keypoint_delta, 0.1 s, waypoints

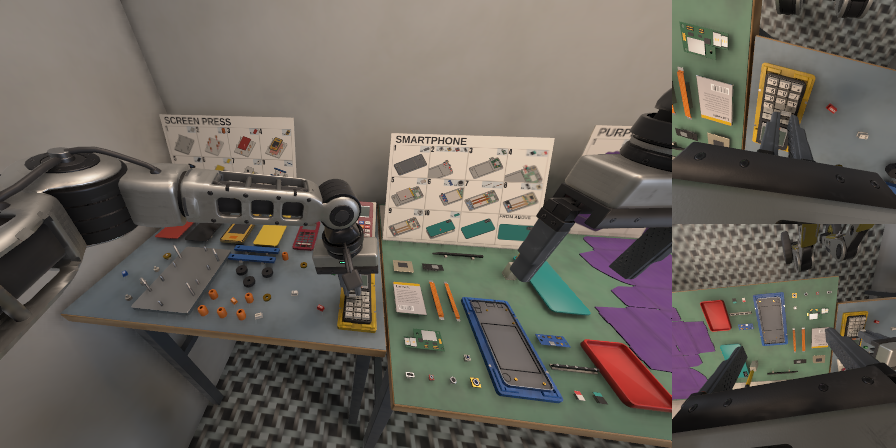R 269 189 171, 0 100 0, -100 0 -3, 110. L 34 385 289, 15 99 1, -98 15 11, 12. Base. Camera 439, 0 60 80, 100 0 0

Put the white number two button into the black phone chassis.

R500499500 L509505502509500492498500494 B500500500
